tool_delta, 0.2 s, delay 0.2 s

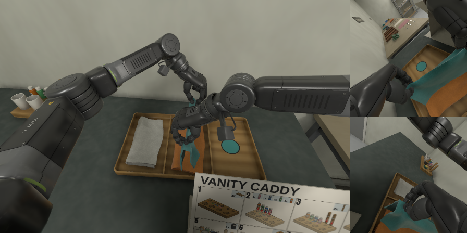R 25 399 289, -2 100 0, -97 -2 25, 0, tips 16 42 122, 22 57 125, 5 54 124, -10 43 56, -22 42 51. L 71 399 478, 2 100 -1, -97 2 24, 1, tips 17 -41 122, 23 -59 126, 7 -55 125, -10 -43 56, -22 -42 51. Base. Head 14 43. Camera 591, -1 71 70, 100 1 0

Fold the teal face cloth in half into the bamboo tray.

R502501499500500500500t502520491i498487495m500490495r500500500l501499500 L501502499500500500499t501478490i498517493m498511494r500501500l501501500 B523409480 E499500
